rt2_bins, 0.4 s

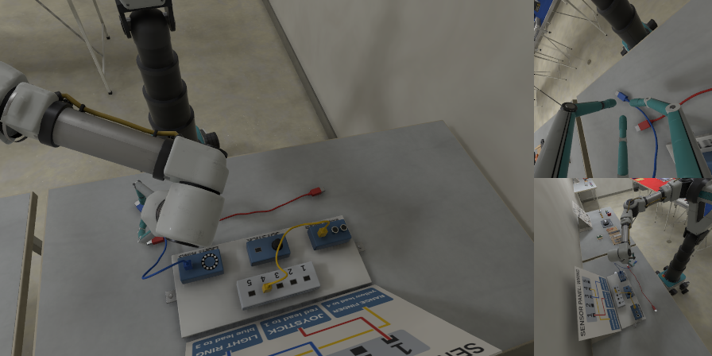R 494 -130 870, -55 -25 -80, 74 28 -60, 30, tips 0 -21 199, 18 11 199, -18 11 199. Camera 849 -62 1503, -46 28 -84, 39 92 9

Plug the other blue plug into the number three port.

0 125 127 120 126 145 134 212 128 128 128 128 128 128 128 128 128
